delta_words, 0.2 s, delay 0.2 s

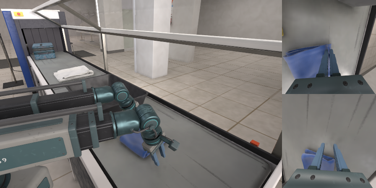R 69 489 453, 23 94 23, -65 33 -68, 30. L -9 474 665, 33 88 33, 61 -47 64, 4. Camera 529, 0 42 91, 100 1 0

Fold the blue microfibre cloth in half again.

R right 0 tipaway 0 L right 4 down 14 away 6 tipnear 5 tipleft 5 close 2
